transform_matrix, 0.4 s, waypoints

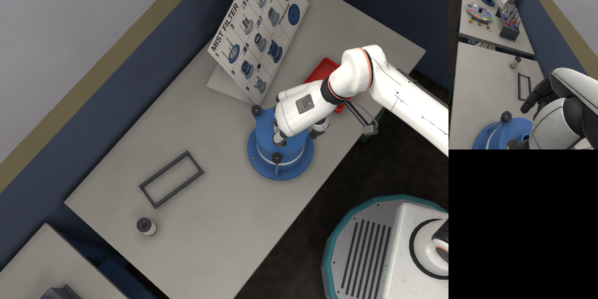R 518 -115 1155, -1 -1 -100, 86 52 -2, 35, tips 22 27 176, 21 106 178, 9 62 106, -14 57 94, -31 55 85. Camera 474 298 2308, 18 -27 -95, -95 -29 -9
matrix: -0.516 0.856 -0.015 0.518 0.857 0.516 -0.008 -0.115 0.001 -0.017 -1.000 1.155; gripper: 0.035; thumb: 0.022 0.027 0.176; index: 0.021 0.106 0.178; middle: 0.009 0.062 0.106; ring: -0.014 0.057 0.094; little: -0.031 0.055 0.085

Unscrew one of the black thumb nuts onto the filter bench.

matrix: -0.571 0.821 -0.001 0.556 0.821 0.571 0.003 -0.076 0.003 0.001 -1.000 1.154; gripper: 0.036; thumb: 0.022 0.027 0.177; ring: -0.014 0.056 0.094; little: -0.030 0.055 0.085
